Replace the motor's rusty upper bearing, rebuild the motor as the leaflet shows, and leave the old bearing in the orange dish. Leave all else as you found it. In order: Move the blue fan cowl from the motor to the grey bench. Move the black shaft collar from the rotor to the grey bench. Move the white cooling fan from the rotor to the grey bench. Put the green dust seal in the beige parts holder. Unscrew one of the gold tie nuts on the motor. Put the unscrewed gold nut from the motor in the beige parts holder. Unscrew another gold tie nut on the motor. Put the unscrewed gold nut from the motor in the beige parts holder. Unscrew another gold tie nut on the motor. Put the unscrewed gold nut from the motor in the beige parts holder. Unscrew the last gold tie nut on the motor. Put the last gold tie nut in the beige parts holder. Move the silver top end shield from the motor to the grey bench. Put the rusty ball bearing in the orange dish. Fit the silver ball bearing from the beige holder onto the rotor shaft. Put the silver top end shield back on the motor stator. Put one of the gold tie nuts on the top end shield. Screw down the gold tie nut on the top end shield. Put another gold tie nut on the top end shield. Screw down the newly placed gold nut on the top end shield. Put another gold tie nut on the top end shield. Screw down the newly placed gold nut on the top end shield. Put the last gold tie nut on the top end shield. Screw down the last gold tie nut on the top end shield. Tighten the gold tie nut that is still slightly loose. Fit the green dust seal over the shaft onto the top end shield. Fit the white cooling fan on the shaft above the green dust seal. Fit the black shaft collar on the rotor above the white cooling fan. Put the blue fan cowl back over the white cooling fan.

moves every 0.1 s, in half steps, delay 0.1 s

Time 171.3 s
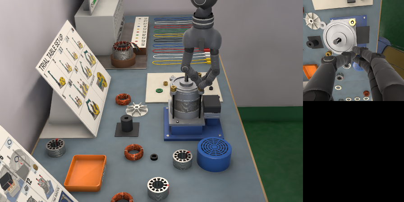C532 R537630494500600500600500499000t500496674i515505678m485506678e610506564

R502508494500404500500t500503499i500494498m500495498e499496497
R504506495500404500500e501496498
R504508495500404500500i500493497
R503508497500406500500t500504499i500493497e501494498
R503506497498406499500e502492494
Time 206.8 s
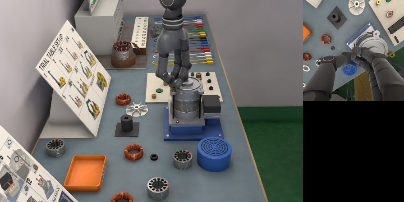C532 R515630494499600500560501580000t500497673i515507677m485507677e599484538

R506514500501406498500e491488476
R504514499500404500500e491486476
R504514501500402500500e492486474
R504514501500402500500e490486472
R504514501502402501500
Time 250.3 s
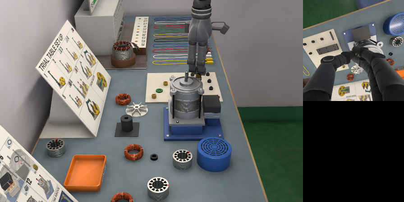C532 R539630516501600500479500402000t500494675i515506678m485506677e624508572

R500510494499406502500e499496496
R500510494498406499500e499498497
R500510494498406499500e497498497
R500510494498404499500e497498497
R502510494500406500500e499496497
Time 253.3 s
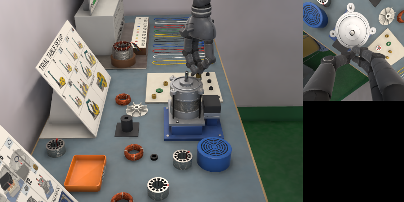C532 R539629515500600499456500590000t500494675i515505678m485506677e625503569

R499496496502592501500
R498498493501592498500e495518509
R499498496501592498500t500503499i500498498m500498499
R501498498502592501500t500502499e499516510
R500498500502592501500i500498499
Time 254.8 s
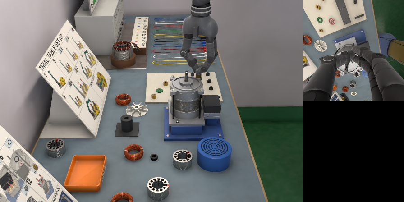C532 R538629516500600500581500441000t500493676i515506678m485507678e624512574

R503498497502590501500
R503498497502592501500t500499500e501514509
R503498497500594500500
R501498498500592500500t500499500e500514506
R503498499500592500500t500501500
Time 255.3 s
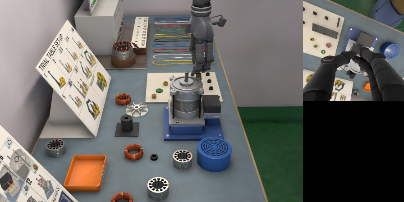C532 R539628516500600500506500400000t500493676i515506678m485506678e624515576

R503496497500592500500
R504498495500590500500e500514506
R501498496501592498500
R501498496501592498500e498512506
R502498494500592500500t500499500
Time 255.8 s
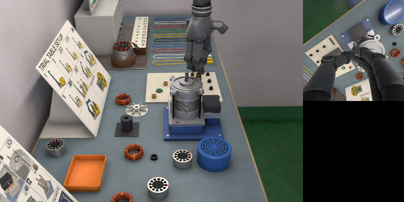C532 R539629516500600500426500433000t500493676i515506678m485506678e624518577

R502496494502592501500t500499500e502514507
R503498497502592501500t500501500
R501498496500590500500t500501500e502512507
R501498496500592500500
R501498496500588500500
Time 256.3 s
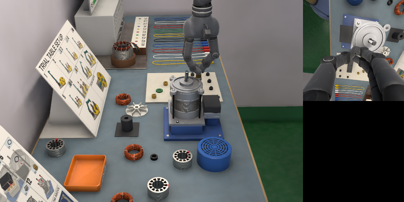C532 R539629516500600500401500515000t500493676i515506678m485506678e624521579

R501504496500556500500
R501512496
R501512496502494501500e496520507
R501510496502476501500e498516506
R501510498500446500500t500502500i500498499m500497499e501512504
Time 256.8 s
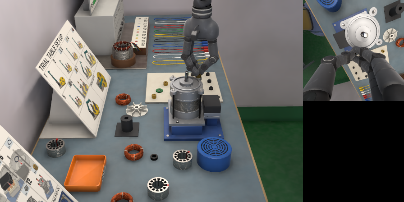C532 R539630515500600500409500542000t500494675i515506678m485507678e623524579

R500510500500420500500t500502499i500496498m500496498e503504503
R499510502500408500500e504500501
R500510500500404500500t500503499e504500501
R500508500500404500500t500506498i500495498m500495498e504500501
R498508499500406500500e502498501
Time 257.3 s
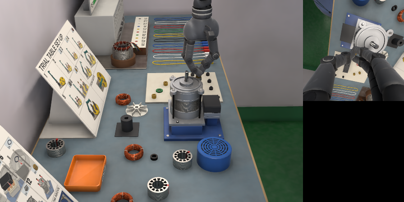C532 R539630516500600500406500466000t500494675i515506678m485506678e623522579

R498508499500404500500e502500501
R498508499499404502500i500495498m500495498e504500501
R497508497499406502500e504498501
R497508497500404500500e500498500
R497508495500404500500
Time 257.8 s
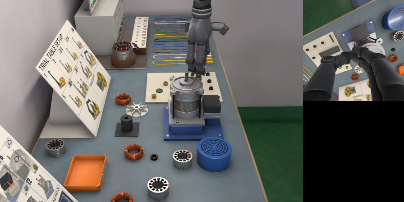C532 R539630516500600500467500406000t500495675i515505677m485506678e623519577

R497508495498404499500e502500501
R499508496498404499500e503496499
R499508496500404500500e502498501
R500508494499404502500e502498501
R500508494498404499500t500504499i500496498e504498501
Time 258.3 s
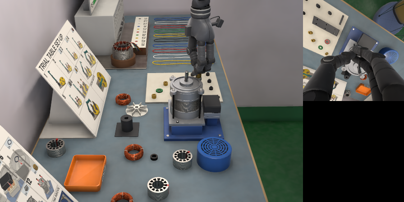C532 R538630516500600501554501416000t500495674i515505677m485506678e623516576

R502508494498404499500m500496498e502500501
R502508494498406499500e502498501
R502508494500404500500e501496498
R504508493500404500500e501498498
R504508493500404500500e499498497
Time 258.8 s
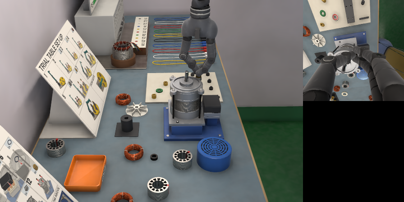C532 R538630516499600500600501491000t500495674i515506677m485506678e623513574

R506508496499404497500i500495498m500495498e498498499
R506508496499404497500e499496497
R506508496500404500500t500505499e501496498
R505508497500404500500e503496499
R505508497500406500500t500504499e501496498
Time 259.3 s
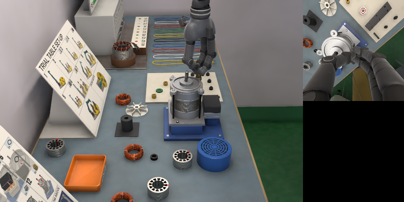C532 R538630515499600500569500572000t500496675i515506677m485506678e624509573

R506508500501406498500t500503499e501496498
R506508500501404498500e499496497
R504508499500402500500e501496498
R504508499500404500500t500504499e501494496
R504508501500406500500e499494496
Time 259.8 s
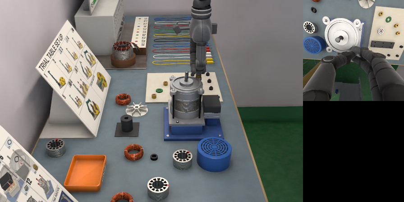C532 R538630515499600499486500599000t500495675i515506677m485506677e624506571

R504508501501406498500e497494495
R502508501502432501500e497498497
R502508501502470501500
hold
hold
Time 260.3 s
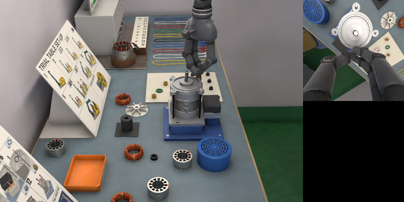C532 R539630515500600500435500576000t500495675i515506677m485506677e624504570

R500498500500506500500
R500488500500516500500
R501488498502546501500t500503499i500496499m500496499
R501490496502576501500t500506497i500493498m500495498e501508504
R502494494500588500500t500501499i500498499m500498499e498512506
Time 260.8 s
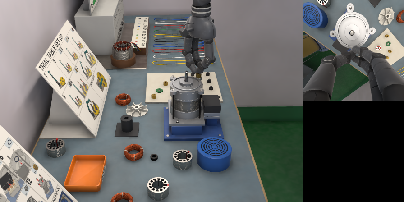C532 R539629515500600500456500590000t500495675i515506678m485506678e625505570

R499496496500592500500t500501500i500499499
R499498497502592501500i500498499
R501500498503592499500t500503499i500497499m500497499e497516510
R501498496500592500500t500499500i500499500m500499500
R499496497500592500500e501514509
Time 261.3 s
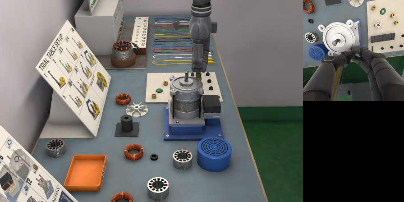C532 R538628515500600500542500591000t500494676i515506678m485506678e624509573

R501498498500592500500m500499500
R501498498502592501500e498514508
R501498498502592501500
R499498497500592500500e498514506
R500498500500592500500
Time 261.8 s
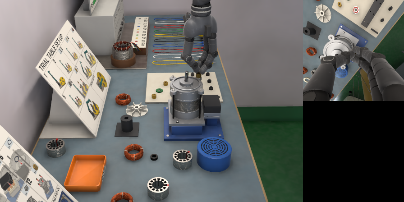C532 R538628515500600500597500524000t500493676i515506678m485506678e624511574

R503496499500592500500
R503498499500592500500e500514506
R501498498501592498500
R501496498501592498500
R503498499502592501500e501516509
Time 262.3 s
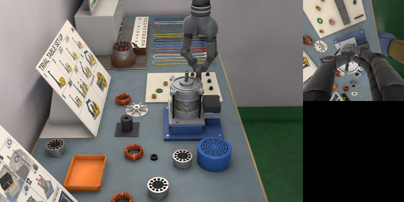C532 R538628516500600500580500440000t500493676i515506678m485506678e624515576

R503498499502592501500
R503498497500592500500e500514506
R503498497500592500500
R503498497500592500500e502514507
R503498497500592500500
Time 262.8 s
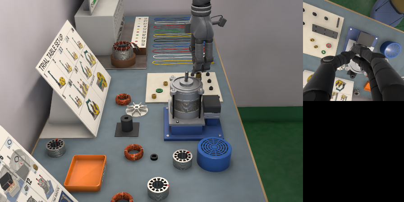C532 R539628516500600500504500400000t500493676i515506678m485506678e624518577

R501496496500592500500
R501496496501592498500e500512506
R503498497501590498500
R504498495502590501500e501512504
R501498496502592501500
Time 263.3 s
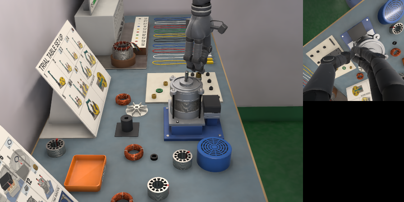C532 R539628516500600500425500434000t500493676i515506678m485506678e624520578

R501496496500592500500e501510504
R501498496500590500500e506484496
R501498496500588500500e503478490
R502496494500590500500
R502498494500586500500
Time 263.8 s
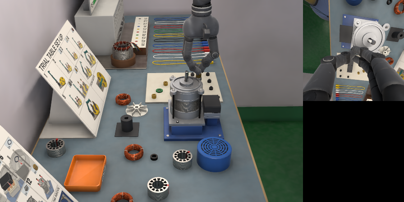C532 R539628515500600500401500515000t500493676i515506678m485506678e624518577

R501506496500556500500
R501514498
R501510498502492501500
R501510498502474501500t500501500i500499499m500499499
R501510498500446500500t500503499i500497498m500497498
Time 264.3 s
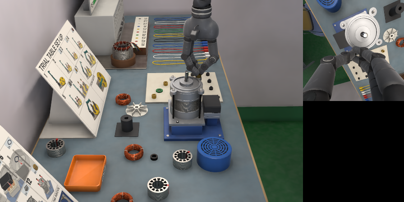C532 R539630515500600500409500542000t500494675i515506678m485506678e623521578

R500510500500420500500t500504499i500496498m500496498
R499508502499406502500t500506499i500495498m500494498
R499508502499404502500e506500502
R500508500500404500500t500505499m500495498e503494499
R498510499500404500500t500502500i500497499m500497499e501496498
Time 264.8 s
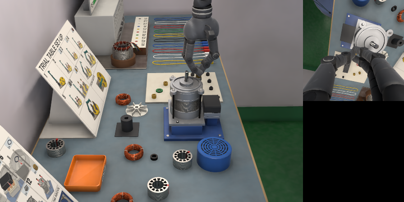C532 R539630516500600500406500467000t500495675i515506678m485506678e623519578

R496510499499404502500t500501500i500498499m500498499e503498499
R497510497499404502500e502500501
R499510497500404500500t500502500i500497499
R499510497500404500500t500503499m500497498e502500501
R497510497499404502500e504500501
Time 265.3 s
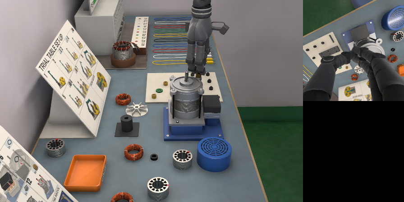C532 R539630516501600500468501405000t500494675i515506678m485506678e623516576

R497510495497404501500t500503499i500496498m500496498e504498501
R499508496498406499500t500504499i500495498m500495498e502498501
R500508494500404500500t500505499i500493498
R500508494500404500500i500495498e502498501
R502508494498404499500t500504499i500496498e503494499
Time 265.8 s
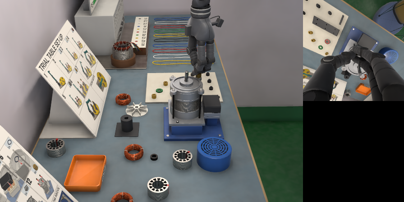C532 R538630516500600501554501416000t500495675i515505678m485506678e623513575

R502508494498404499500t500502500i500497499m500497499e503496499
R502508494498404499500e499498497
R502508492498404499500e500498500
R504510495500404500500e500498500
R504508495500404500500e501498498
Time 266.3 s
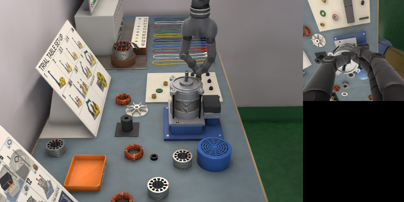C532 R538630516500600500600500490000t500495675i515506678m485506678e623510573

R506508496498404499500t500501500i500497498e501498498
R506508496498404499500m500497499e501496498
R506508496500404500500e499496497
R505508497500404500500t500503499i500496498m500496498e497496495
R505508497501404498500e497494495
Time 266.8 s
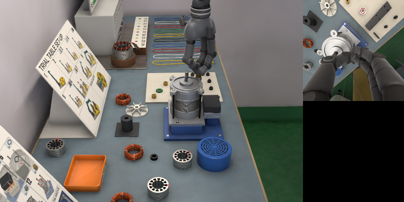C532 R538630515499600500569501572000t500495675i515506678m485506678e624506571

R505508497501404498500m500495498e497494495
R504508499500404500500t500504499i500495498e499494496
R504508499500404500500e501494496
R504508501500406500500e499494496
R504508501500404500500e499494496
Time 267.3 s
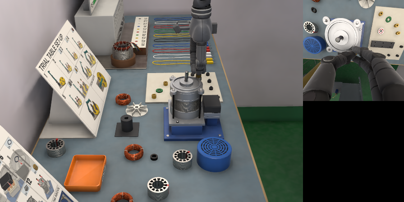C532 R538630515500600499486500599000t500495675i515506677m485506678e624502569

R504508501500406500500e497494495
R502508501502432501500
R502508501502470501500t500503499
hold
hold
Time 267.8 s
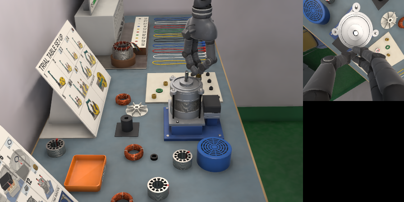C532 R539630515500600499435500576000t500495675i515506677m485506678e625500568

R500498500502506501500t500504499e501512509
R500488500502516501500e505524518
R501488498500544500500t500504499i500496499m500496498e503534522
R501490496500574500500t500506498i500494498m500495498
R502496494502588501500t500501500i500498499m500498499
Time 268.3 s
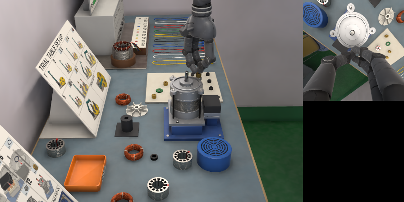C532 R539628515500600499456501590000t500495675i515505678m485505678e625506571

R500496494502590501500t500500501i500499499m500499499
R499498496501590498500e496514507
R499498497501592498500
R499498497502592501500t500498500i500499500m500499500e499514508
R500498500502592501500i500499500m500499500
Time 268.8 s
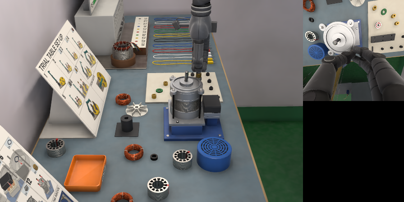C532 R538628515500600500541500591000t500495676i515506678m485507678e624509573

R501498498500592500500e501516511
R501498498500590500500t500499500e501502503
R501498498502588501500e501498498
R501498498502588501500t500501500
R501498498500590500500e501514509
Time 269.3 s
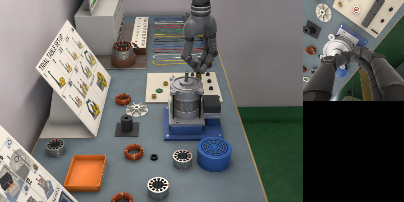C532 R538628515500600500596500528000t500493676i515506678m485506678e624510573

R500498500500592500500
R501496498500592500500t500499500
R503496499500592500500e502514507
R503498499503592499500
R501498496503592499500t500500501
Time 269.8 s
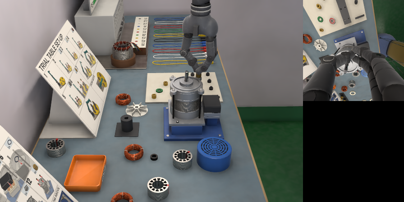C532 R538628516500600500582500443000t500493676i515506678m485506678e624513575

R501498496500590500500t500501500i500499499e501516509
R503498499500592500500
R504496499500592500500t500499500i500500499e504514508
R503498499502590501500
R501498496502592501500t500500501i500499499e500514506
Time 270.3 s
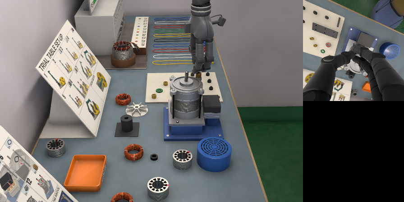C532 R539628516500600500507500400000t500493676i515506678m485506678e624516577

R501498496500592500500t500501500m500499499
R503498497500592500500i500499500e502512507
R503498497500592500500t500499500
R502496494500590500500t500499500
R502496494500592500500t500499500e500514506
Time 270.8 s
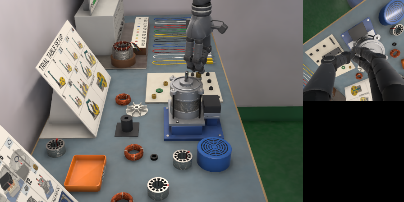C532 R539628516500600500428500431000t500494676i515507678m485506678e624519578

R503498497500594500500t500501500
R502498494500592500500e502514507
R501498496500592500500
R501496496500592500500e501512504
R501498496500590500500m500499500
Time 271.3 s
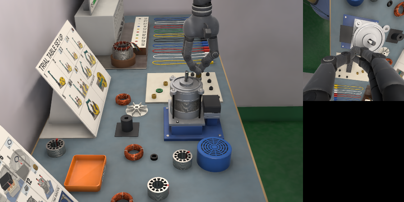C532 R539628516500600499401500514000t500494676i515506678m485506678e624522579

R501504496502558501500t500499500
R501512496500522500500e492526506
R501512496500496500500e497526510
R501510498500478500500t500501500i500498499m500498499e500516506
R503510499500450500500t500504499i500496498m500496498e499508502
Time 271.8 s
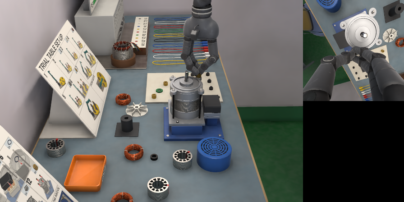C532 R539629515500600500410500543000t500494675i515506678m485506678e623525580

R502510501500422500500t500505499i500495498m500495498e502502501
R500508500500406500500e502500501
R500508500500404500500e502502501
R500510500500404500500t500503499e502500501
R498510499500404500500i500496499e502498501
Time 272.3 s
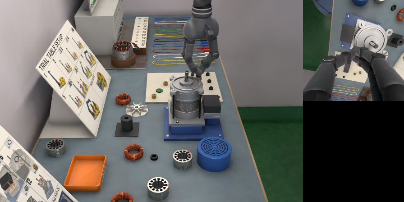C532 R539630516501600500405500469000t500495675i515506678m485506678e623523579

R498508499499404502500e504500501
R498508499499404502500t500504499i500496498e504502501
R498508499500404500500t500503499e502500501
R497508497500404500500i500496498
R497508495499404502500t500504499e502498501
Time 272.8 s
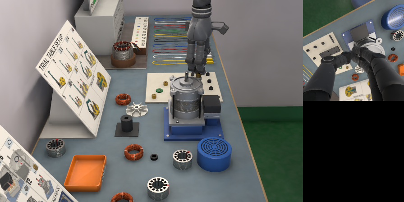C532 R539630516501600500466500406000t500495675i515506678m485506678e623521578

R499508496499404502500i500495498m500495498e504498501
R499508496500404500500e500498500
R499508496498404499500e501498498
R499508496498404499500i500496498m500496498e503498499
R500508494500404500500
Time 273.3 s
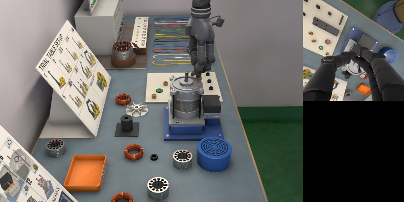C532 R538630516500600500553500415000t500495674i515506678m485506678e623517577

R500508494500404500500e499502502
R502508494498404499500i500495498m500495498e502496501
R502508494498406499500e503496499
R504508495500404500500e501498498
R504508495500404500500e501498498
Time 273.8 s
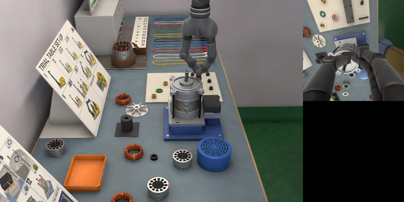C532 R538630516500600500599500488000t500496674i515506677m485506678e623514575

R504508495498404499500e501496498
R504508495499402497500e500498500
R506508496501404498500e498498499
R505508497500406500500e501496498
R505508497500404500500e499494496
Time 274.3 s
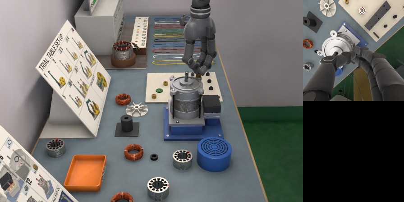C532 R538629515500600500571500571000t500495674i515506677m485506678e624511574

R505508497500404500500e501496498
R504508499500404500500e501496498
R504508499500404500500e501496498
R504508499500404500500e499496496
R504508501500404500500e499496496
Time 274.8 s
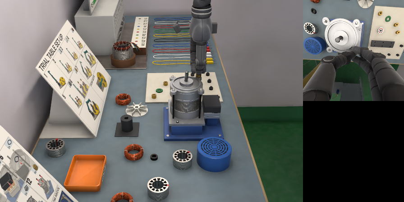C532 R538629515500600499488501599000t500495675i515506677m485506678e624508572

R504508501500404500500e499496496
R502508501502430501500
R502508501502470501500
hold
hold
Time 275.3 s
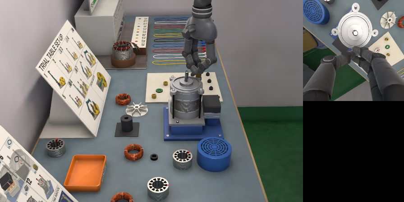C532 R539629515500600500435500576000t500495675i515506677m485505678e625506571

R501498498500504500500
R501488498500516500500
R501488498502546501500t500503499i500497499m500497499
R501490496503578499500t500506498i500493498m500495498e499506504
R502494494501592498500t500502499i500498499m500498499e496510505
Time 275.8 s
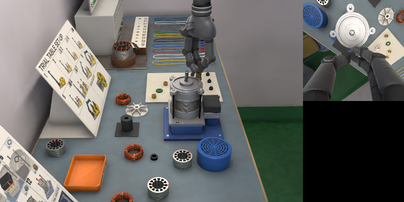C532 R539628515500600500457500590000t500495675i515506678m485506678e625506571

R499496496502594501500t500501500
R499500497502592501500t500499500i500499499m500499499
R501500498500594500500t500501500i500498499m500498499e499516508
R499498497500594500500t500499501i500499500m500499500
R499496497502594501500t500499500
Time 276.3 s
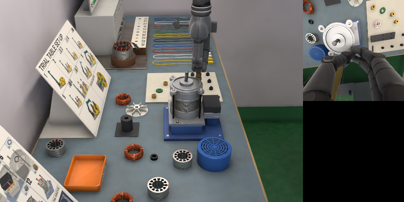C532 R538628515500600500544500590000t500494676i515506678m485506678e624510573

R501498498502594501500t500499500m500499500e499514508
R501498498500594500500i500500499
R501496498500594500500i500499499
R501498498500594500500e498516506
R501498498502594501500t500501500i500499500m500499499
